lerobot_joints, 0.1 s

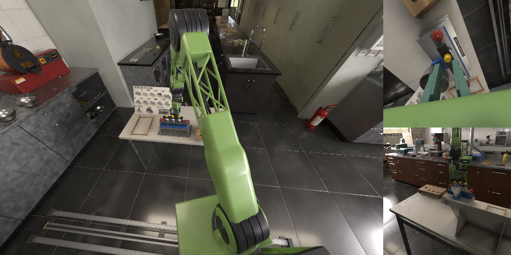R joints -9 46 102 0 32 131, 861 126 239, 0 0 -100, -85 53 0, 24. Torso joints 816. Base. Camera 19 179 938, 68 -13 -72, -19 -98 0
{"j1.pos": -8.9, "j2.pos": 45.7, "j3.pos": 102.1, "j4.pos": 0.2, "j5.pos": 32.3, "j6.pos": 130.5, "grip.pos": 23, "t1.pos": 815.6, "forward.pos": 0.0, "left.pos": 0.0, "turn_left.pos": 0.0}

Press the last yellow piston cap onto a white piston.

{"j1.pos": -9.0, "j2.pos": 43.6, "j3.pos": 103.3, "j4.pos": 0.2, "j5.pos": 33.1, "j6.pos": 130.6, "grip.pos": 61, "t1.pos": 815.7, "forward.pos": 0.0, "left.pos": 0.0, "turn_left.pos": 0.0}
